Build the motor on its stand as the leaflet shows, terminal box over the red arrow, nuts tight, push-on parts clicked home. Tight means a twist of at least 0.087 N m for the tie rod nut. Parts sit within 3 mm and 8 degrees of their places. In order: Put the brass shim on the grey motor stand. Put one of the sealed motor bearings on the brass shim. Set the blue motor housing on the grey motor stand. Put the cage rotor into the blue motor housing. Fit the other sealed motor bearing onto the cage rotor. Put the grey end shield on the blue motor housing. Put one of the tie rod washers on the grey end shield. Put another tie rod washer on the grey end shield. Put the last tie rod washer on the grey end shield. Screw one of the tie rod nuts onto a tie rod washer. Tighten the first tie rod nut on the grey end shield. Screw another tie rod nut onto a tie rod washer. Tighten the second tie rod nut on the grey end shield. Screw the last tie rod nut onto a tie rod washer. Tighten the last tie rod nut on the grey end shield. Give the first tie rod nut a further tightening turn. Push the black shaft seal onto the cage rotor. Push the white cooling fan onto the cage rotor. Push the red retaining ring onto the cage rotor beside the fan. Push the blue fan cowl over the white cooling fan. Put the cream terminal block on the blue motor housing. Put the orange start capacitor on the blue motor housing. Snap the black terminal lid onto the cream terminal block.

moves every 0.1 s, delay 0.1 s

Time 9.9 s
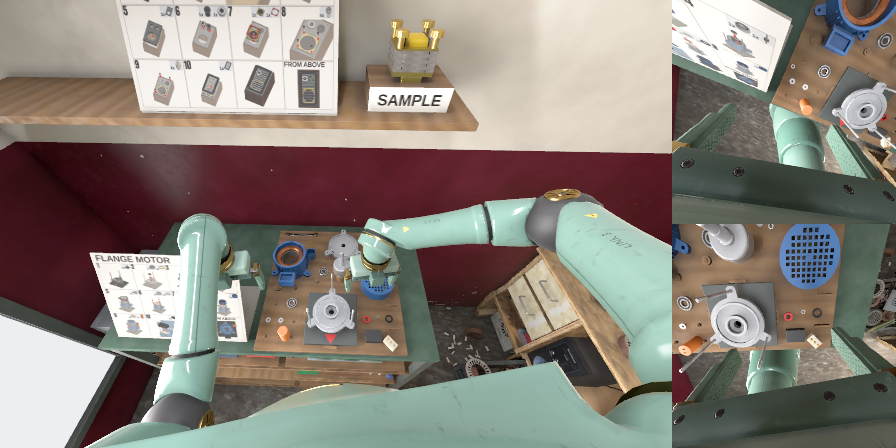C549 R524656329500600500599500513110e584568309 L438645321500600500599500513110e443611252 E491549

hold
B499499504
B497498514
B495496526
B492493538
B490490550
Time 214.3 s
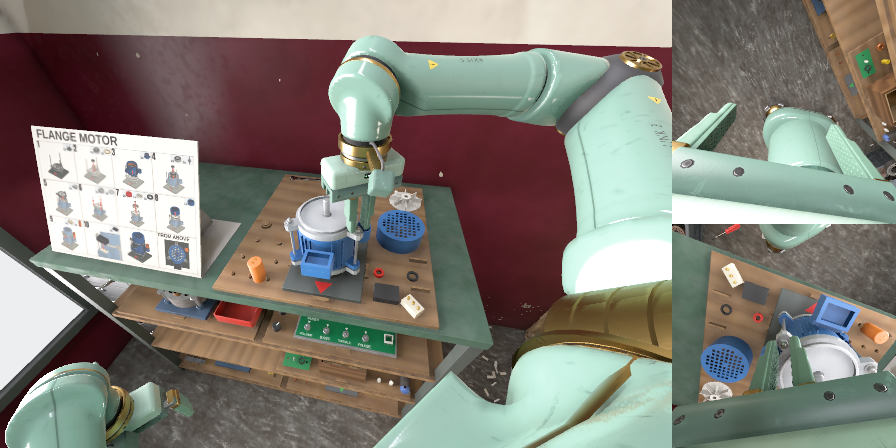C542 R510572328500600500410500456015e581521330 L417647269500600500584500554110e445617208 E466543

R500499500500444500500
R500500500499444500500
R500500500499444500500
R500499500500444500500e502494498
R500499499500444500500
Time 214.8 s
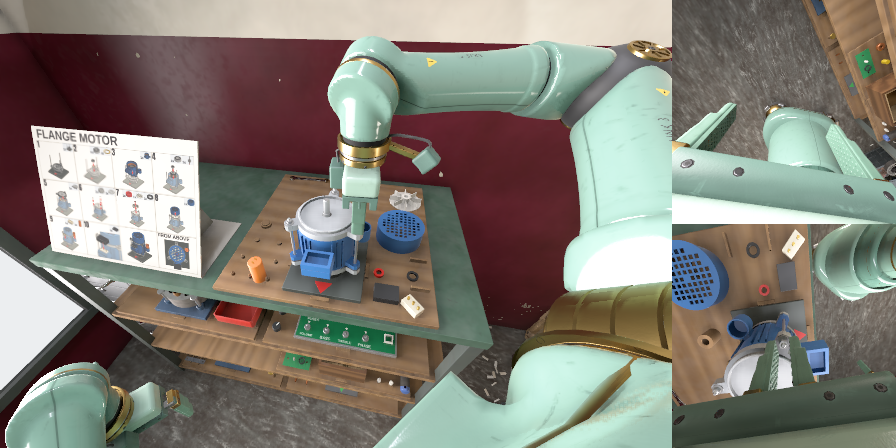C542 R510572328500600500497500400015e582519329 L417647269500600500584500554110e445617208 E466543

R500499499500444500500
R501500500499443500500
R500500500499444500500
R500499500500444500500e500494498
R500499500500444500500
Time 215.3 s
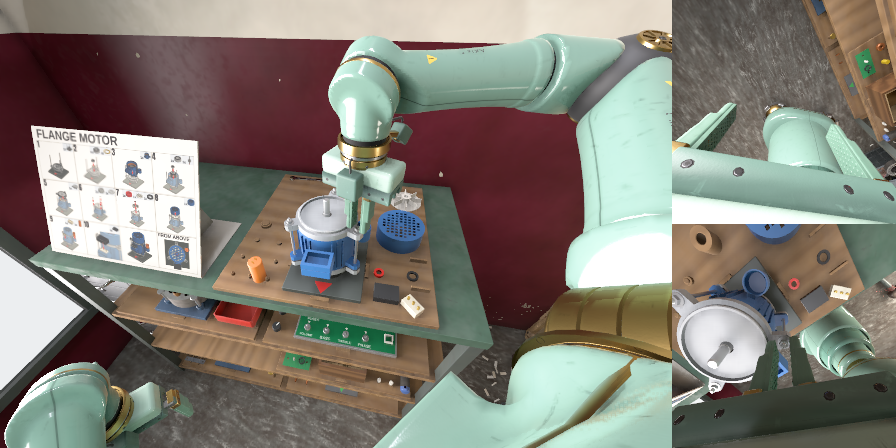C542 R510572328500600500588500452015e582517329 L417647269500600500584500554110e445617208 E466543

R500501499500443500500
R500503499499447500500
R501502500499468500500
R501500500500489500485
hold
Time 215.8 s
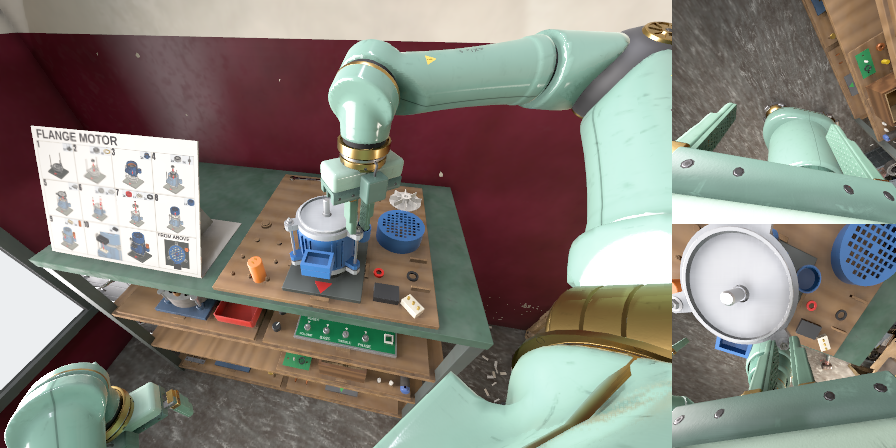C542 R510573328500600500591500541015e582515328 L417647269500600500584500554110e445617208 E466543

hold
hold
hold
hold
R500500499500525500500e499499500
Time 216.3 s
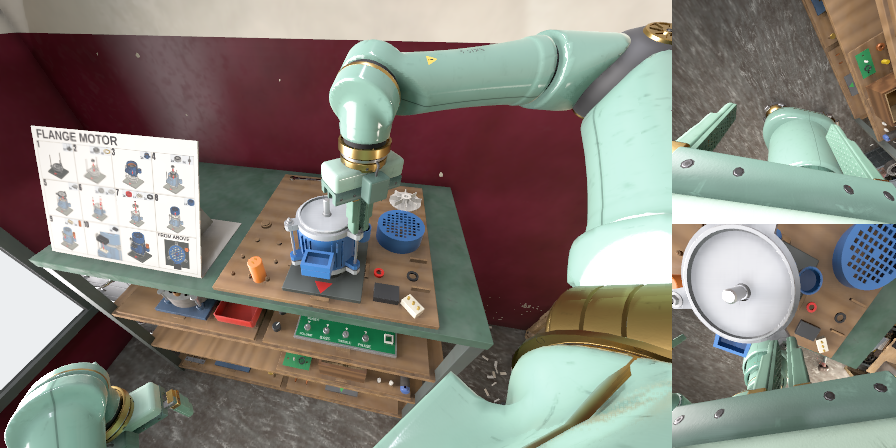C542 R510573328500600500590500543009e582515328 L417647269500600500584500554110e445617208 E466543

R500500499500550500500
R500500499500558500500
R500500499500558500500
R500500499501558500500
R500500499501558500500e500503501
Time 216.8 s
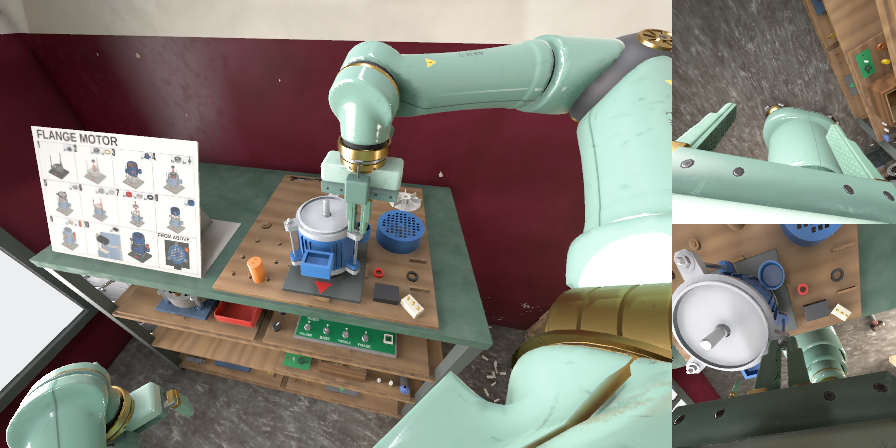C542 R510573328500600500593500462009e582517329 L416647269500600499584500554110e444617208 E466543

R500500499500558500500
R500500499500558500500
R500500499500557500500
R500500499500558500500e501501500
R500500499501558500500
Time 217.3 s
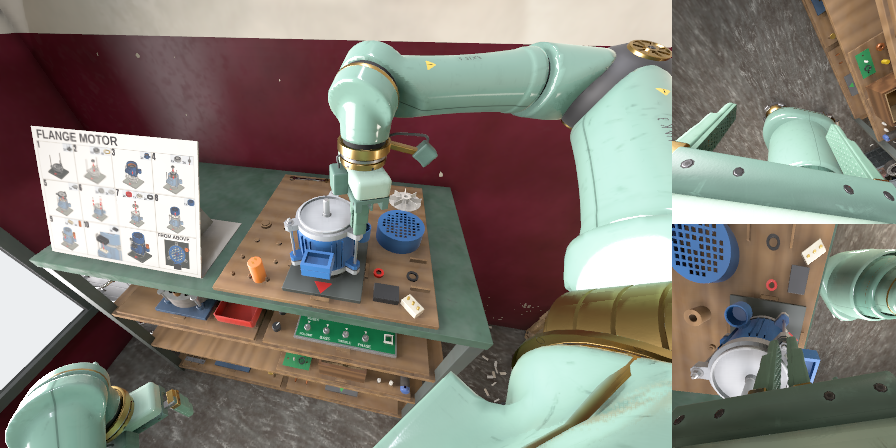C542 R510573328500600500507500400009e582519329 L417647269500600500584500554110e445617208 E466543

R500500499501558500500
R500500499500559500500
R500500499500558500500
R500500499500557500500
R500500499501558500500
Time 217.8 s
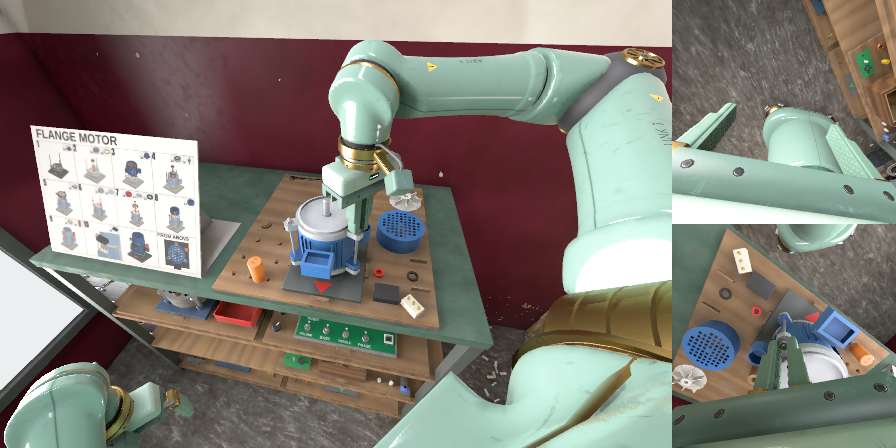C542 R510573328500600500413500451009e582521330 L417647268500600500584500554110e445617208 E466543

R500500499501558500500e500503501
R500500499500558500500
R500500499500558500500
R500500499500559500500
R500500499500558500500
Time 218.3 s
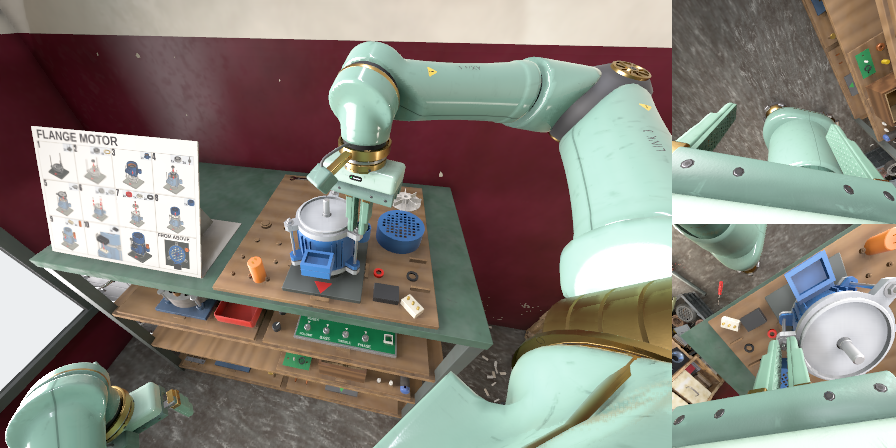C542 R510573328500600501418500557009e582524331 L417647269500600500584500554110e445617208 E466543

R500500499500556500500e500503501
R500500499500549500500
R500500499500540500500
R500500499500523500500
R500500499500507501514
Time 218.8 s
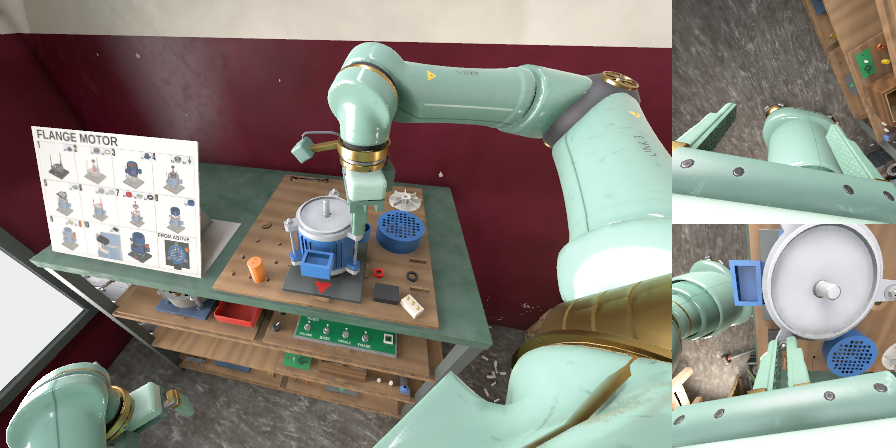C542 R510574328500600500502500600009e581527332 L416647269500600500584500554110e444617208 E466543

R500500499500501500503
R500499499500496500500
R499497500500475500500
R500496500499454500500
R500498499499446500500
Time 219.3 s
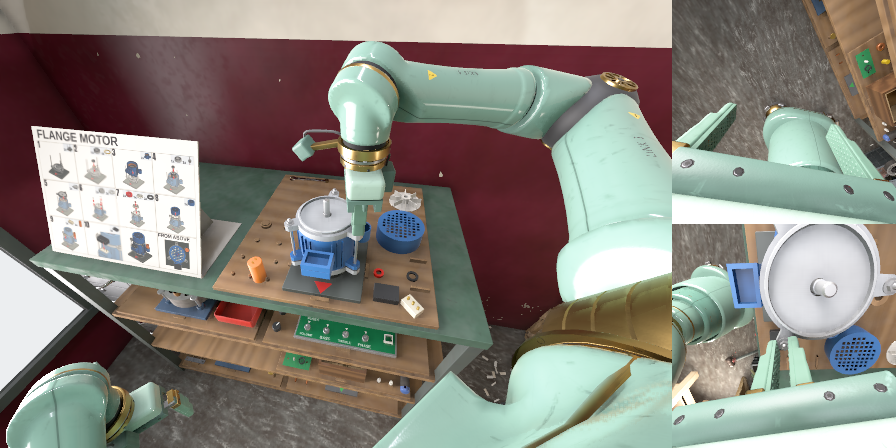C542 R510573328500600501492500600012e581527332 L416647269500600500584500554110e444617208 E466543

R500499500500444500500e500493498
R501499500500443500500
R500499500500443501503
R500500499500444500500
R500500499500444500500e500493498
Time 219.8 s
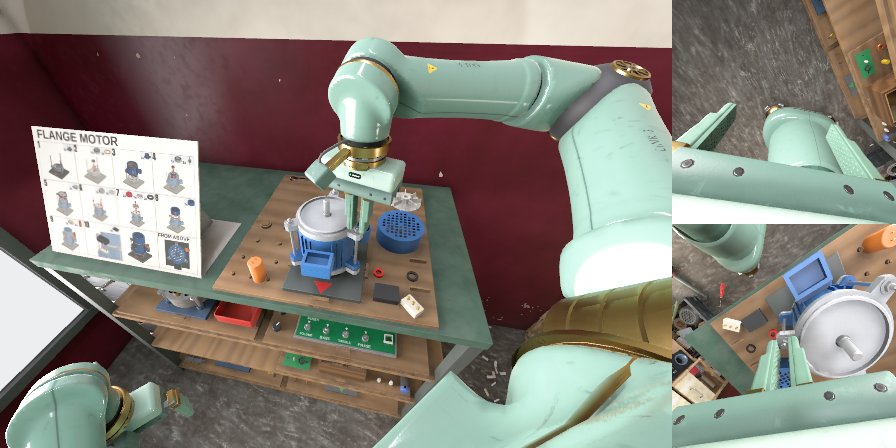C542 R510573328500600500409500540015e581524331 L416647269500600500584500554110e445617208 E466543

R500499500500444500500
R501499500500444500500
R500499500500443500500
R500499500500444500500
R500500499499444500500
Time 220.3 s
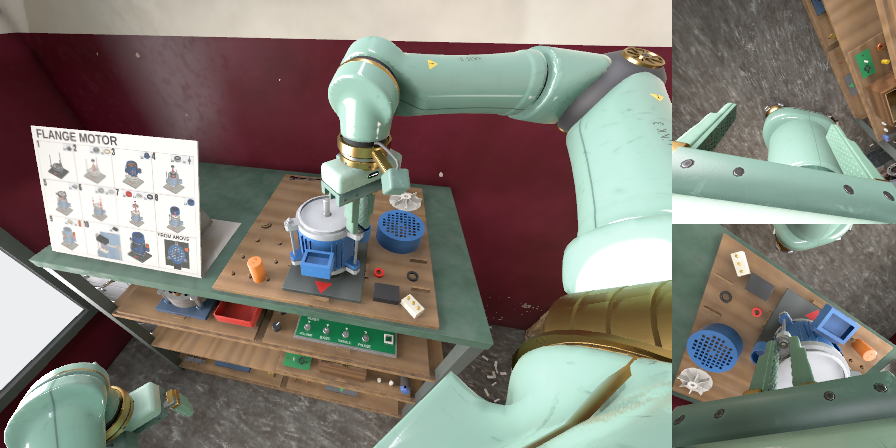C542 R510572328500600500422500437015e581521330 L417646269500600500584500554110e445617208 E466543

R500500499499444500500e501493498
R500499500500444501500
R500499500500443501500
R501500500500443500500
R501499500500444500500
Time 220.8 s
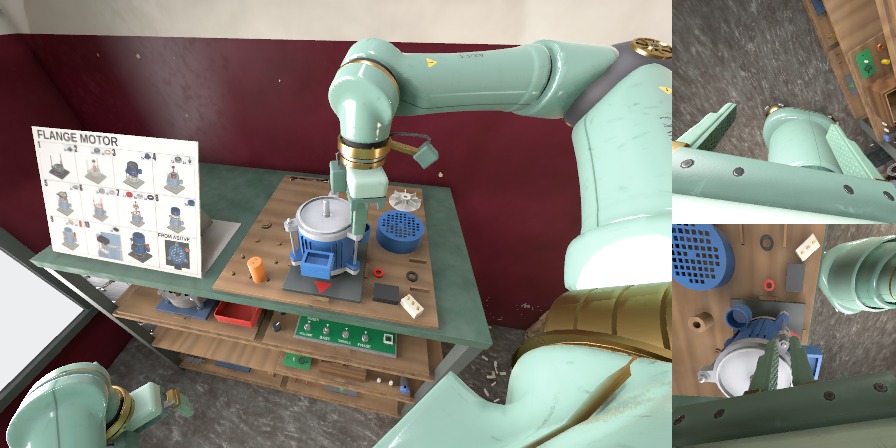C542 R510573328500600500519500402015e582519329 L416647269500600500584500554110e444617208 E466543

R500499499500444500500
R500500499500443500500
R500500499500444500500e498494498
R500500500500443499500
R500501500500444499500
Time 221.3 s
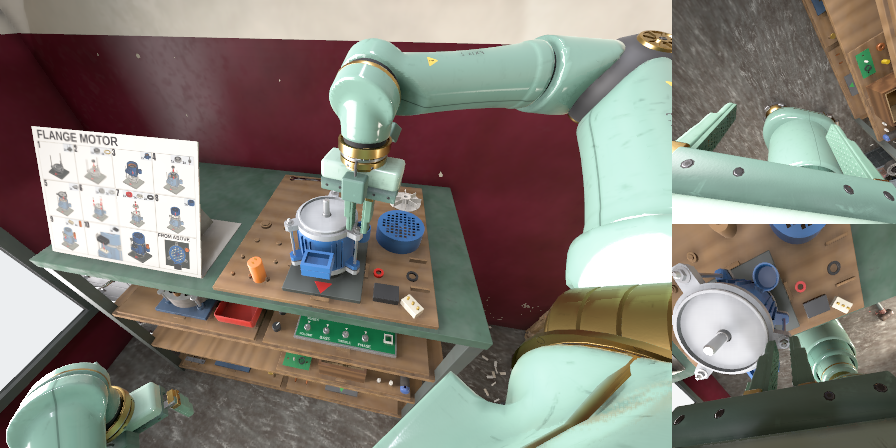C542 R510573328500600500596501472015e582516328 L417647269500600500584500554110e444617208 E466543

R500502499499448500500
R501502499499468500500
R501501500500489500485
hold
hold
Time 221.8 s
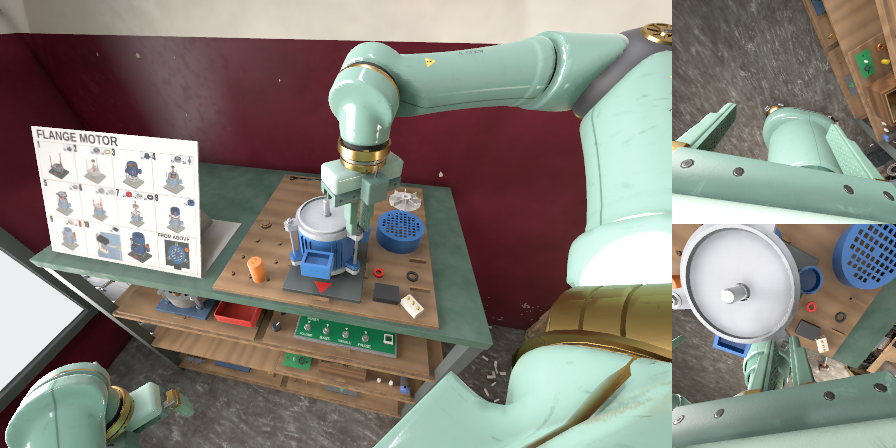C542 R510574328500600500590500543009e582516328 L417647269500600500584500554110e445617208 E466543

hold
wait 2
R500499500500525500500
R500499500500550500500e500500500
R500499500500558500500
R500499500501558500500
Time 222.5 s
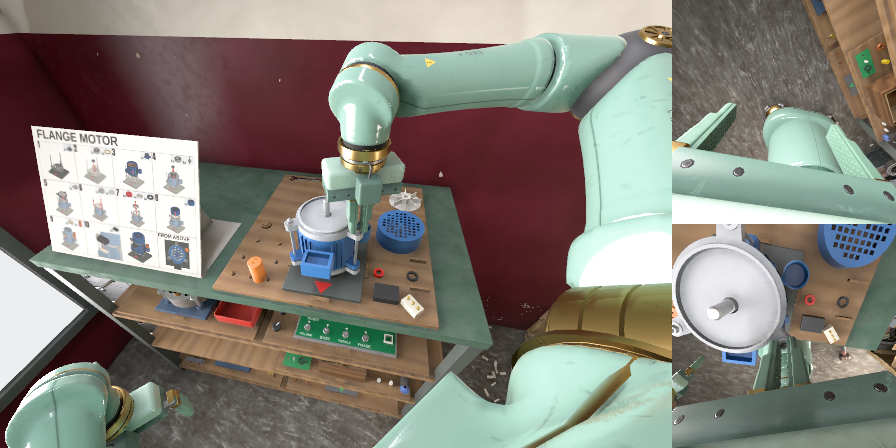C542 R510574328500600500600500506009e582516328 L417647269500600500584500554110e445617208 E466543

R500499500501558500500
R500499499501558500500
R500499499500559500500
R500499499500558500500e500503501
R500499499501558500500
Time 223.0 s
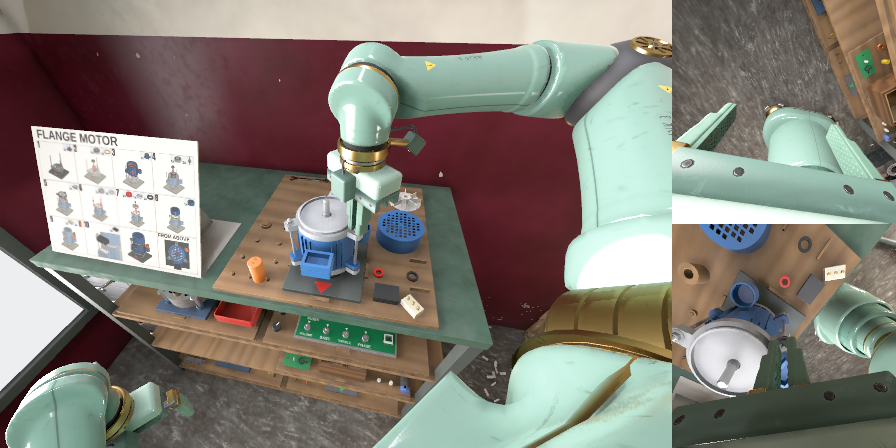C542 R510574328500600500549500413009e582519329 L416647269500600499584500554110e444617208 E466543

R500499499501558500500
R500499499500558500500
R500499499500558500500e500503501
R500499499500558500500
R500499499501558500500
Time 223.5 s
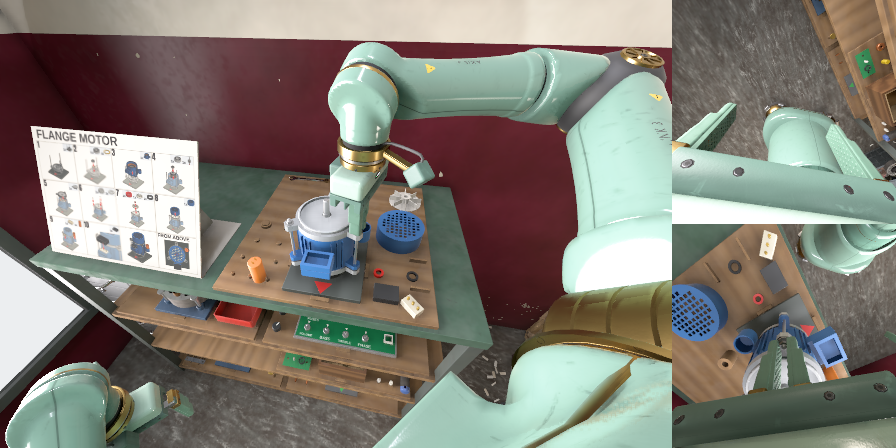C542 R510574328500600500442500418009e582521330 L416647269500600500584500554110e444617208 E466543

R500499499501558500500
R500499499500557500500e500501500
R500499499500558500500
R500499499500558500500
R500499499500558500500
